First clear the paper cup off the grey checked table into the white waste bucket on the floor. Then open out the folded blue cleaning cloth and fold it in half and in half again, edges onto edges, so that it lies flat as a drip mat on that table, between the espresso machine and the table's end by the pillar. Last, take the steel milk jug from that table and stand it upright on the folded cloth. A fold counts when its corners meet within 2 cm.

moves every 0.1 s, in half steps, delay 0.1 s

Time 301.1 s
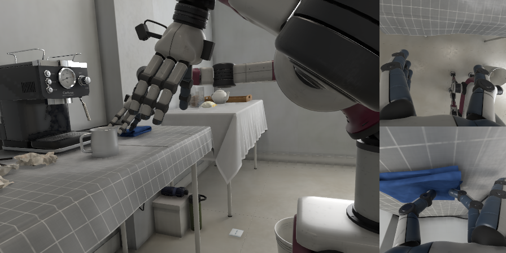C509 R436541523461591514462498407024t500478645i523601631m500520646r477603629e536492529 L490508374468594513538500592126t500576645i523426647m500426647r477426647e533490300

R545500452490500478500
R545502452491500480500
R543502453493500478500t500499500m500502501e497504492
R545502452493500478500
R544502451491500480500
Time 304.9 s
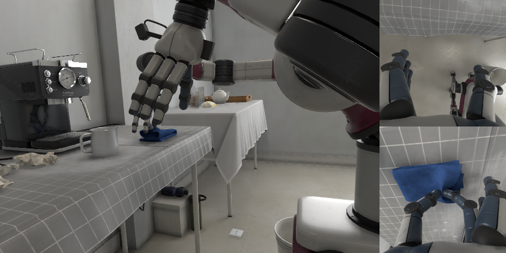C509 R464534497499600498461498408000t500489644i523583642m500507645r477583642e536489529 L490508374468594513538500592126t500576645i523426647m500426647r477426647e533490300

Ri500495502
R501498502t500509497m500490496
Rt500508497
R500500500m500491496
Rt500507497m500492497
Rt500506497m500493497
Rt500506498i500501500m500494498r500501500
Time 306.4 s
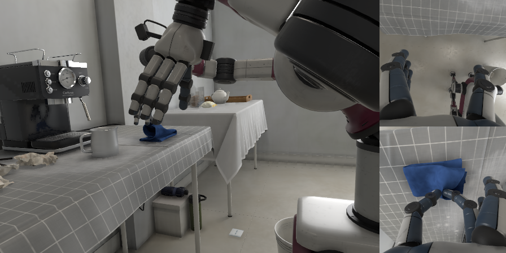C509 R465530500498600495461495408001t500489645i523584642m500508646r477583642e538487533 L490508374468594513538500592126t500576645i523426647m500426647r477426647e533490300

R529454567477500509500t500503499i500502498m500497499r500504498e550502573
R533462579474500511500i500504497m500498499r500504497e559510576
R536476584472500509500t500502499i500506496r500506496e564518572
R537492589472500509500i500507496m500499500r500506496e565526567
R536510587472500509500i500506496r500506496e568534560
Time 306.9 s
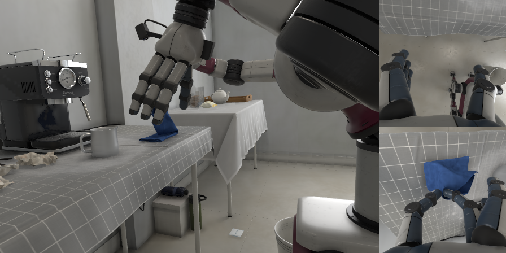C509 R473519519488595472463470412001t500489645i523590638m500508646r477590638e551488551 L490508374468594513539500592126t500576645i523426647m500426647r477426647e533490300

R536526584474500511500i500505497r500505497e568540553
R533538577475500510500e563542542
R527550564480500509500i500502498e553542531
R520554550483500507500t500501500i500501499m500499500r500501499e542538522
R516554538486500505500i500502499r500501499e532534515
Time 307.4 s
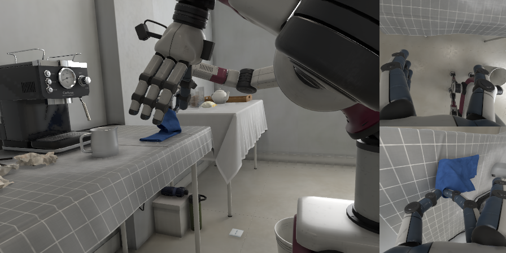C509 R481527539480585452467448421002t500489645i523596635m500509646r477596634e568499563 L490508374468594513539500592126t500576645i523426647m500426647r477426647e533490300

R513554530491500504500i500502498r500502498e525530507
R511552524492500503500i500502499e521528505
R508540519494502502500r500502498
Ri500502499
Rr500502499
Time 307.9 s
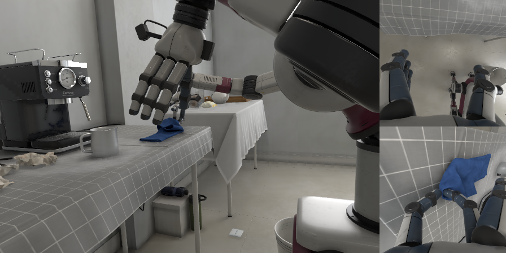C509 R484540545478581445468441426002t500489645i523599632m500509647r477598632e574506566 L490508374468594513539500592126t500576645i523426647m500426647r477426647e533490301

R499498498i500502498
hold
R500502500r500500499
hold
Rt500501500i500504497m500500499r500501499
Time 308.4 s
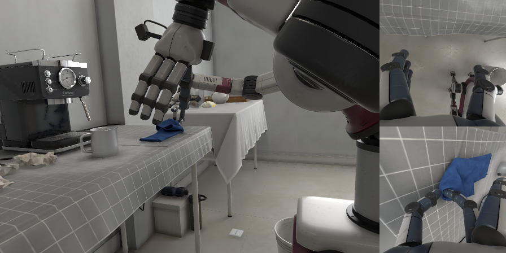C509 R484539545477581445468441426002t500489645i523599633m500509647r477600632e575507566 L490508374468594513538500592126t500576645i523426647m500426647r477426647e533490301

Rt500497500m500504500r500504496
Rt500492500m500508500r500504496
Rt500490500m500509500
Rr500502498
Rr500505496
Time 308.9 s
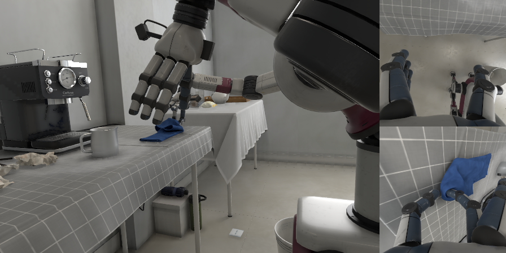C509 R484539545477581445468441426016t500482645i523602629m500516646r477598634e575507566 L490508374468594513538500592126t500576645i523426647m500426647r477426647e533490301

Rt500498500
hold
hold
hold
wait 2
R500474500
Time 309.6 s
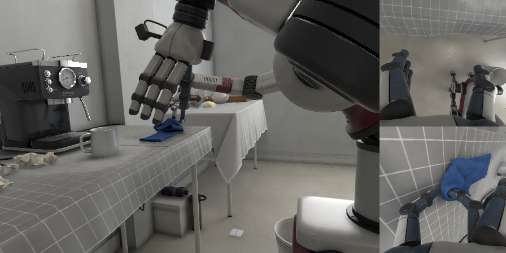C509 R484539545477581445468441426021t500479645i523602629m500519646r477602630e575507566 L490508374468594513538500592126t500576645i523426647m500426647r477426647e533490301

R500446500
R499430496503502501500
R497430492506508498500e493470500
R493438483511518495500e493472500
R492448474517526493500e493470500
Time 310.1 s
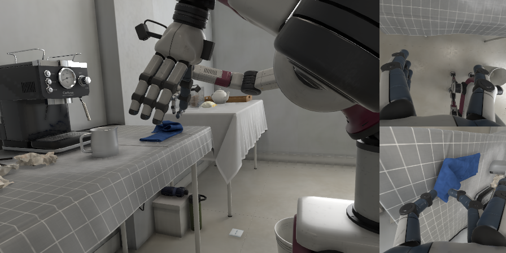C509 R484528545477581447467442425021t500479645i523602629m500519646r477602630e574501567 L490508374468594513538500592126t500576645i523426647m500426647r477426647e533490300

R491458470520528491500
R490458471522530490500
R490460471522530490500
R488458469522530493500
R488458469522530493500
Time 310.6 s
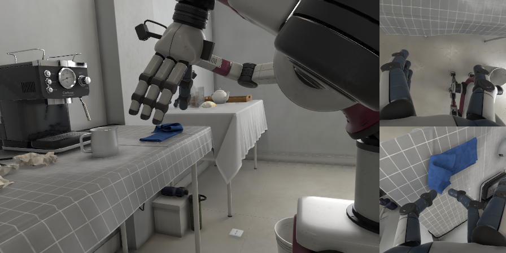C509 R481515538473591470443460428021t500479645i523602629m500519646r477602630e570491565 L490508374468594513538500592126t500576645i523426647m500426647r477426647e533490300

R490460471520530491500e463462474
R488460469520530491500
R488462469520528491500
R492466474519524492500e470444470
R494476480514518495500e481446476
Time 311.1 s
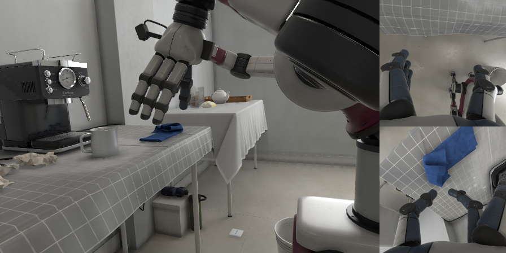C509 R478504530475597496423478441021t500479645i523603629m500519646r477602630e560480558 L490508374468594513538500592126t500576645i523426647m500426647r477426647e533490300

R496486491508510497500e493466486
hold
hold
hold
hold
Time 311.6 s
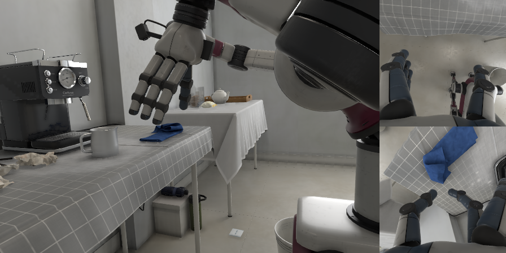C509 R477501528478597504417484447021t500479645i523603629m500519646r477602630e558473555 L490508374468594513538500592126t500576645i523426647m500426647r477426647e533490300

R502504496499510498500t500496500m500505500e502492499
R503512491496522498500t500494500m500506500e502484499
R503516486495530496500
R504518488495534496500m500503500
R505518487495536496500
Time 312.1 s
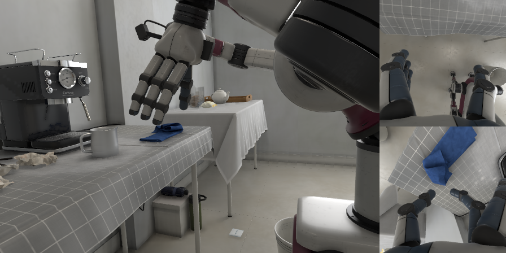C509 R478503526480598505410484459030t500475645i523603629m500523646r477602630e558471555 L490508374468594513538500592126t500576645i523426647m500426647r477426647e533490301

R504518485495538496500
R504520485495538496500
R504518488494536495500e498492494
R505518487494536495500e497490492
R505516487495538496500
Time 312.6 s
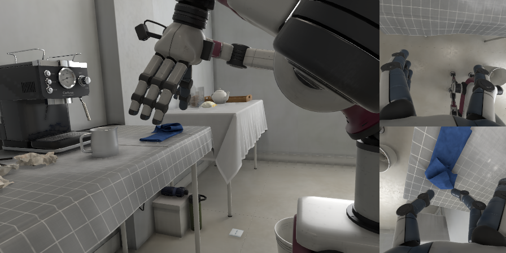C509 R479508523486599506401487492033t500473645i523603629m500525646r477602630e556470553 L490508374468594513538500592126t500576645i523426647m500426647r477426647e533490301

R504520485495536496500
R504520488495536496500
R504518488495536496500
R505516487495536496500e492510496
R504518485494538495500e492512496
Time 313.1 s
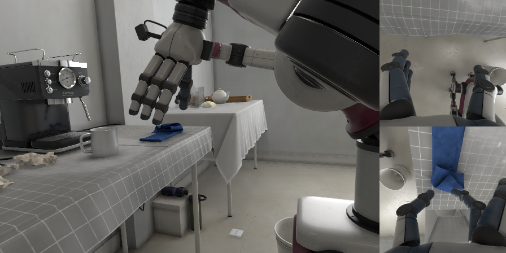C509 R481513519492600505404491526033t500473645i523603629m500525646r477602630e555470551 L490508374468594513538500592126t500576645i523426647m500426647r477426647e533490300

R503520486494538495500e492510496
R504518488495536496500e493508497
R505520487495534496500e496510498
R503532491496524498500e498516501
R501542494499514498500e497522502
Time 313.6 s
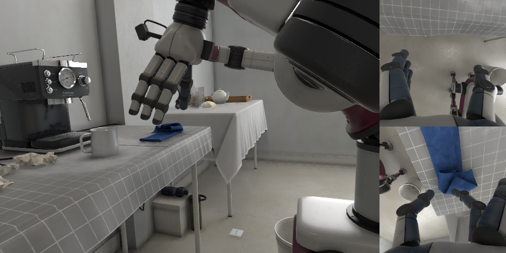C509 R482518515497600502418497556033t500473645i523603629m500525646r477602630e553473550 L490508374468594513538500592126t500576645i523426647m500426647r477426647e533490300

R502532499e501516504
R500512500
hold
hold
hold
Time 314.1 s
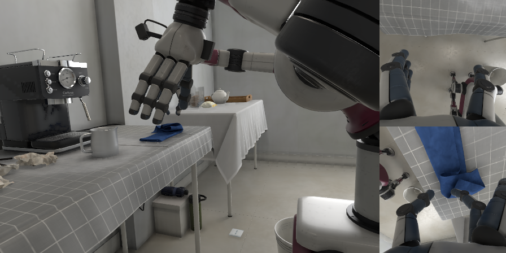C509 R482523515498600502421497562033t500473645i523603629m500525646r477602630e553476551 L490508374468594513538500592126t500576645i523426647m500426647r477426647e533490300

hold
R495500503500488500500t500502499m500498499
R488504508500476500500t500509498i500497503m500488497r500499501
R485508510499468498500t500502500i500499500m500497500r500501499
R484508511499464498500t500509498i500497502m500488497r500499501
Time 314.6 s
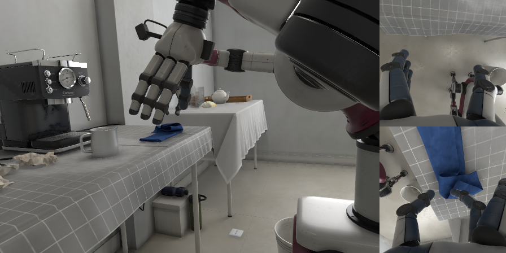C509 R481524515498600502416498555028t500475644i523602630m500522645r477601630e552476550 L490508374468594513538500592126t500576645i523426647m500426647r477426647e533490300

R484508511500462500500t500499501i500501499m500503502r500501499
R482508510500462500500i500504496r500502498e490510492
R484508509500462500500i500507494m500506502r500502498e490512492
R482508510500462500500i500504496e493508493
R485506510500462500500i500504496e493504493
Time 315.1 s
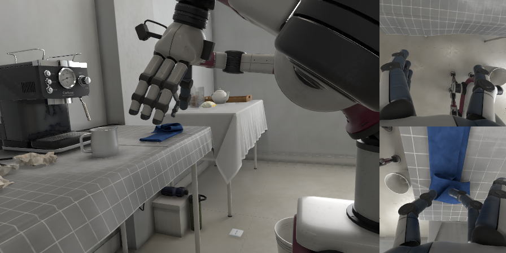C509 R477526518499600500403499523024t500478645i523600632m500520646r477601631e550478548 L490508374468594513538500592126t500576645i523426647m500426647r477426647e533490300

R485508510502462499500i500501499r500503497e492504491
R485508510502462499500e492504491
R485508510500462500500e492506491
R485506510500462500500
R484506511500462500500
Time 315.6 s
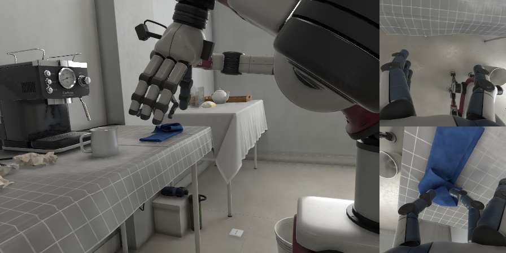C509 R473528521499600500401499488026t500477645i523603629m500521647r477601631e548479546 L490508374468594513538500592126t500576645i523426647m500426647r477426647e533490300

R482508510500462500500
R484508509500462500500
R485506510502462499500
R485506510502462499500
R485508510500462500500e489510488
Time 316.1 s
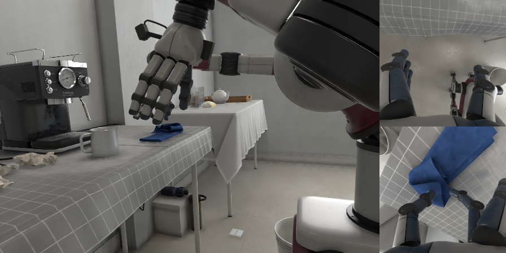C509 R468530524500600500411500455026t500477645i523603629m500521647r477601631e545479543 L490508374468594513538500592126t500576645i523426647m500426647r477426647e533490300

R484508511500462500500e489512488
R484508511500462500500e487508485
R482508510502462499500
R484506511500462500500
R482510510500462500500
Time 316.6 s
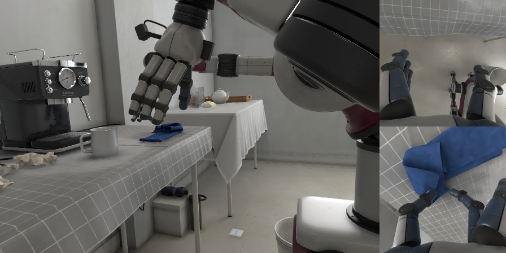C509 R464532526501600500432501427026t500477645i523603629m500521647r477601631e542481538 L490508374468594513538500592126t500576645i523426647m500426647r477426647e533490300

R485520510500468500500
R489528505503474501500
R493538505503486501500
R497544502
R500530500
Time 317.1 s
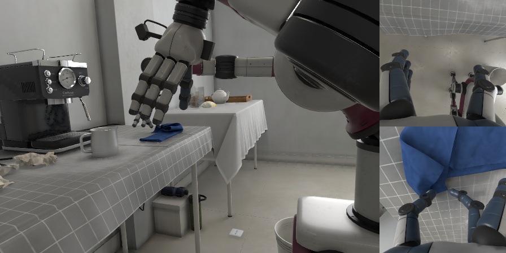C509 R461538528501600501453501412026t500477645i523603629m500521647r477601631e539483535 L490508374468594513538500592126t500576645i523426647m500426647r477426647e533490300

R500510500
hold
hold
hold
R500504500
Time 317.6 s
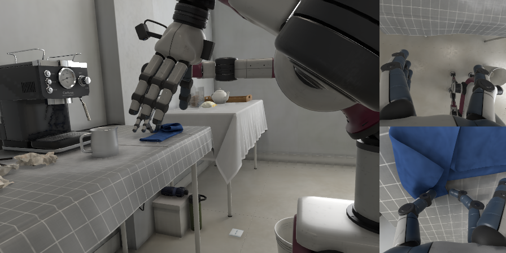C509 R461542528501600501453502412026t500477645i523603629m500521647r477601631e539485535 L490508374468594513538500592126t500576645i523426647m500426647r477426647e533490300

R500506500
R500508500
R500508500
R500508500
R500510500
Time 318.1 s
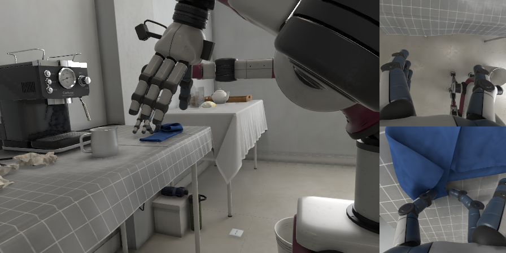C509 R461543528501600501453502412026t500477645i523603629m500521647r477601631e539486535 L490508374468594513538500592126t500576645i523426647m500426647r477426647e533490300

R500500500t500499500
hold
hold
hold
hold
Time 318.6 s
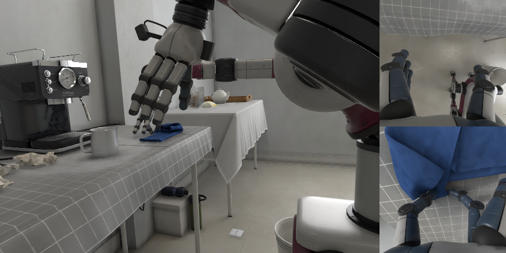C509 R461543529501600501453502412026t500477645i523603629m500521646r477601631e539486535 L490508374468594513538500592126t500576645i523426647m500426647r477426647e533490300

hold
R500502500498500501500t500504500m500495500r500502498
R500504500
R500504500498498501500t500504500m500495500
Rt500504500m500495500
Rt500504500m500495500
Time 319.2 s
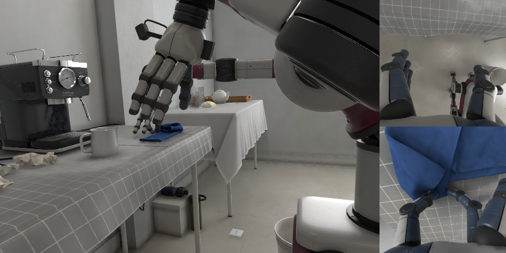C509 R461543529500600501453501412019t500480645i523603629m500517647r477600631e540486535 L490508374468594513538500592126t500576645i523426647m500426647r477426647e533490300

Rt500504500m500495500
Rt500504500m500495500
Rt500504500m500495500
Rt500504501m500495500
Rt500504501m500495500
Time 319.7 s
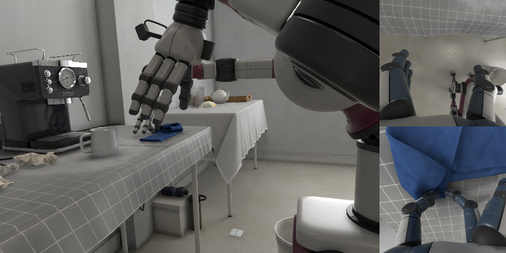C509 R461543529500600501454501411006t500485644i523603629m500510647r477600631e540486535 L490508374468594513538500592126t500576645i523426647m500426647r477426647e533490300

Rt500504501m500495500
Rt500505500m500494500
Rt500503500m500494500
Rt500507497i500499501m500490495r500502498
Rt500517492i500496504m500475486r500499500
Rt500526486i500494505m500463474r500497503
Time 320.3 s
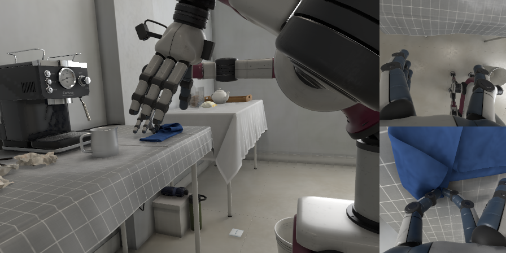C509 R461543529500600501454501411001t500488646i523603629m500506648r477600632e540486535 L490508374468594513538500592126t500576645i523426647m500426647r477426647e533490300

Rt500528484i500493506m500461471r500495504
Ri500492506m500461472r500495504
Ri500494504r500494504
hold
Ri500495503r500496503
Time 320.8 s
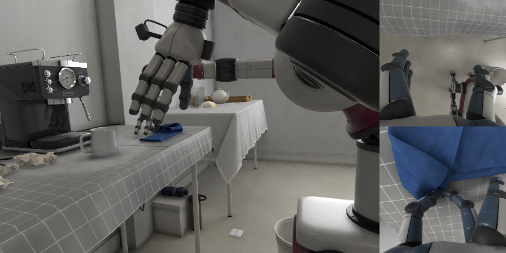C509 R461543529500600501454501411000t500489645i523593637m500505647r477594637e540486535 L490508374468594513538500592126t500576645i523426647m500426647r477426647e533490300

Ri500494504r500495503
R500490500497504499500i500494504
R501468502496508501500i500495503r500498501
R502452503495514503500i500498501r500498501
R505450504497518502500r500497501
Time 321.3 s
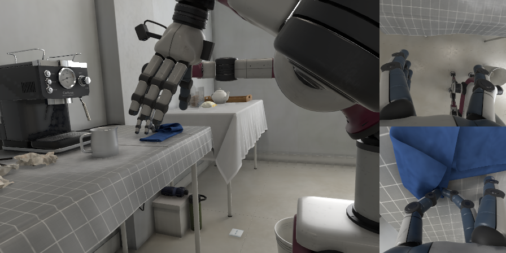C509 R461542529500600500452500412000t500489645i523585642m500505647r477586642e540484536 L490508374468594513538500592126t500576645i523426647m500426647r477426647e533490300

R505462504498520501500i500499500
R505470504498522501500r500497502
R505472504500522500500i500498501r500496502
R505472504500522500500i500497501
R507474503499520498500r500499500e502494503
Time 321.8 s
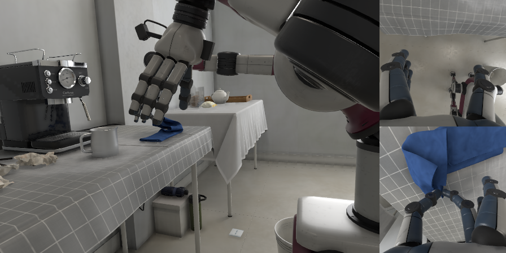C509 R462530530498600498436497423000t500489645i523582643m500505647r477582644e542479538 L490508374468594513538500592126t500576645i523426647m500426647r477426647e533490300

R507478503499518498500r500499500
R502486503500514500500i500498501r500498501
R500492500
hold
R500500500r500499500
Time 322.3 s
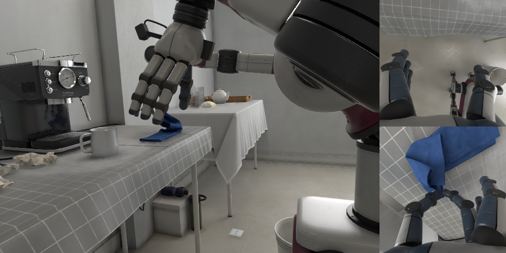C509 R463525530498600498426497433000t500489645i523579645m500505647r477579645e543477539 L490508374468594513538500592126t500576645i523426647m500426647r477426647e533490300

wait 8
Li500499500r500499500
Li500493497r500493497
Li500486493r500486493
Li500482490r500482490
Li500479487r500479487
Li500485489r500485489
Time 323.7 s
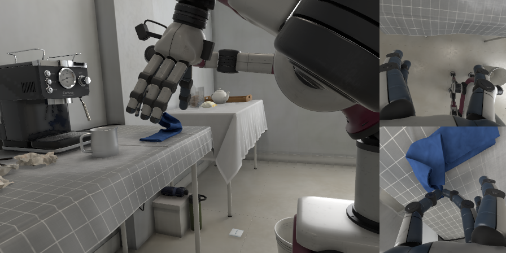C509 R463525530498600498426497433000t500489645i523578645m500505647r477577645e543477539 L490508374468594513538500592126t500576645i523414641m500426647r477414641e533490300

Li500490492r500490492
hold
hold
R505500504498510501500 L493500529497512499500t500493500m500507500
R508498509497520499500 L486500561493522497500t500488500m500512500
